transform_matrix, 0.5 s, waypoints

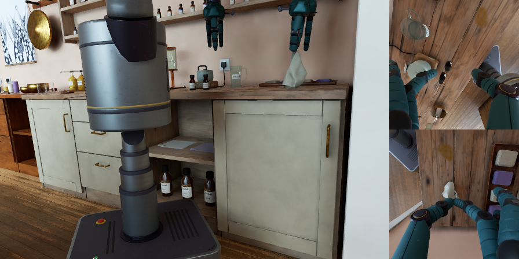R 856 58 1115, -12 13 -98, 69 73 2, 0, tips 0 -15 233, 37 124 232, 0 10 234, -37 139 227. L 538 388 1166, 0 0 -100, -34 -94 0, 104, tips 0 68 232, 37 -160 210, 0 -65 234, -37 -164 207. Camera -14 -1203 992, 24 95 -20, 97 -25 -5
right matrix: -0.717 0.688 -0.116 0.856 0.675 0.726 0.134 0.058 0.176 0.018 -0.984 1.115; gripper: 0.000; thumb: 0.000 -0.015 0.233; index: 0.037 0.124 0.232; middle: 0.000 0.010 0.234; ring: -0.037 0.139 0.227
left matrix: 0.942 -0.336 0.005 0.538 -0.336 -0.942 -0.001 0.388 0.005 -0.001 -1.000 1.166; gripper: 0.104; thumb: 0.000 0.068 0.232; index: 0.037 -0.160 0.210; middle: 0.000 -0.065 0.234; ring: -0.037 -0.164 0.207

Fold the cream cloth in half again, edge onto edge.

right matrix: -0.884 0.404 -0.236 0.826 0.394 0.915 0.092 0.062 0.253 -0.011 -0.967 1.154; gripper: 0.001; thumb: 0.000 0.015 0.217; middle: 0.000 -0.033 0.210; ring: -0.037 0.143 0.224
left matrix: 1.000 -0.017 0.006 0.545 -0.017 -1.000 0.002 0.392 0.006 -0.002 -1.000 1.163; gripper: 0.105; thumb: 0.000 0.067 0.232; index: 0.037 -0.165 0.205; ring: -0.037 -0.163 0.207
